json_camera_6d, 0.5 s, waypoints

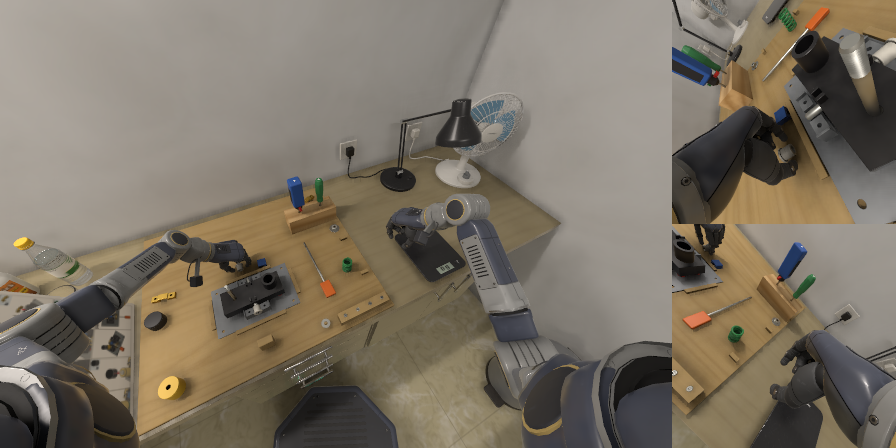R 183 47 710, -1 65 76, -67 -57 48, 19, tips 15 23 125, 15 71 126, 6 43 74, -10 40 66, -21 39 59. L -329 147 825, -5 55 83, -90 34 -28, 20, tips 15 -23 124, 16 -71 126, 6 -43 74, -10 -41 65, -22 -39 60. Base. Head -2 50. Camera 759, 0 -64 -77
{"right": {"position": [0.183, 0.047, 0.710], "rotation": [-0.742, 0.504, -0.442, -0.670, -0.567, 0.478], "gripper": 0.019, "thumb": [0.015, 0.023, 0.125], "index": [0.015, 0.071, 0.126], "middle": [0.006, 0.043, 0.074], "ring": [-0.010, 0.040, 0.066], "little": [-0.021, 0.039, 0.059]}, "left": {"position": [-0.329, 0.147, 0.825], "rotation": [0.438, 0.761, -0.479, -0.897, 0.337, -0.285], "gripper": 0.020, "thumb": [0.015, -0.023, 0.124], "index": [0.016, -0.071, 0.126], "middle": [0.006, -0.043, 0.074], "ring": [-0.010, -0.041, 0.065], "little": [-0.022, -0.039, 0.060]}, "base": [0.000, 0.000, 0.000], "head": [-0.033, 0.871]}

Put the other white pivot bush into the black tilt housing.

{"right": {"position": [0.183, 0.047, 0.710], "rotation": [-0.742, 0.503, -0.443, -0.670, -0.568, 0.478], "gripper": 0.019, "thumb": [0.015, 0.023, 0.125], "index": [0.015, 0.071, 0.126], "middle": [0.006, 0.043, 0.074], "ring": [-0.010, 0.040, 0.066], "little": [-0.021, 0.039, 0.059]}, "left": {"position": [-0.306, 0.131, 0.763], "rotation": [0.433, 0.702, -0.565, -0.901, 0.328, -0.283], "gripper": 0.019, "thumb": [0.015, -0.022, 0.124], "index": [0.015, -0.071, 0.126], "middle": [0.006, -0.044, 0.074], "ring": [-0.010, -0.040, 0.065], "little": [-0.021, -0.039, 0.060]}, "base": [0.000, 0.000, 0.000], "head": [-0.032, 0.871]}
